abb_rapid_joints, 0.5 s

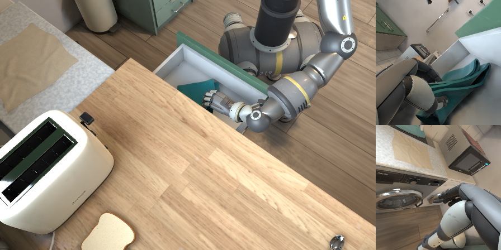R joints 107 23 -92 110 -119 87 -91, 550 23 1115, 1 0 -100, 100 0 1, 81, tips 13 -10 103, 18 89 104, 3 89 105, -11 90 102, -24 88 86. L joints -16 44 22 74 126 -68 -102, 380 462 810, 38 -38 -85, -61 59 -53, 22, tips 11 -25 103, 18 -60 102, 4 -58 104, -11 -56 102, -24 -57 92. Torso joints 266. Camera 481 965 1696, -1 -43 -90, -99 9 -4
T_ROB_R: MoveAbsJ [107.4,22.6,-91.8,110.0,-118.7,87.2,-91.5], vmax, fine, tool0;
T_ROB_R: g_MoveTo 80.6;
T_ROB_R: Set_thumb [12.5,-10.3,103.3];
T_ROB_R: Set_index [17.7,89.0,104.3];
T_ROB_R: Set_middle [3.3,89.5,105.3];
T_ROB_R: Set_ring [-10.5,89.9,102.2];
T_ROB_R: Set_little [-23.7,87.8,85.8];
T_ROB_L: MoveAbsJ [-16.0,44.4,22.3,73.8,126.1,-68.2,-101.7], vmax, fine, tool0;
T_ROB_L: g_MoveTo 21.5;
T_ROB_L: Set_thumb [11.0,-25.0,103.3];
T_ROB_L: Set_index [17.9,-59.8,102.2];
T_ROB_L: Set_middle [3.7,-58.3,104.4];
T_ROB_L: Set_ring [-10.8,-55.5,102.0];
T_ROB_L: Set_little [-23.7,-57.0,92.1];
Set_torso [265.5];

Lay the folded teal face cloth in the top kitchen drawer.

T_ROB_L: MoveAbsJ [-16.0,44.4,22.3,74.1,126.0,-68.0,-101.5], vmax, fine, tool0;
T_ROB_L: g_MoveTo 36.0;
T_ROB_L: Set_thumb [12.4,-15.1,104.2];
T_ROB_L: Set_index [17.7,-63.4,105.3];
T_ROB_L: Set_middle [3.7,-64.4,105.4];
T_ROB_L: Set_ring [-10.8,-63.6,102.0];
T_ROB_L: Set_little [-22.7,-65.0,92.1];
